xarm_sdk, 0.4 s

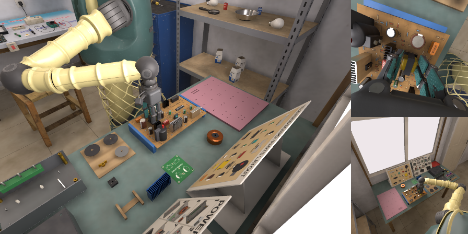R 394 -595 65, 0 0 -100, -84 54 0, 39. Base. Camera 644 -1177 629, -18 71 -68, 97 24 0
arm.set_servo_cartesian([394.0, -594.9, 64.8, -180.0, -0.1, -123.0])
arm.set_gripper_position(300)
base.move(0.0, 0.0, 0.0)

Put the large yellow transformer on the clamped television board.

arm.set_servo_cartesian([394.4, -594.9, 91.9, -179.9, -0.1, -123.0])
arm.set_gripper_position(338)
base.move(0.0, 0.2, 0.0)
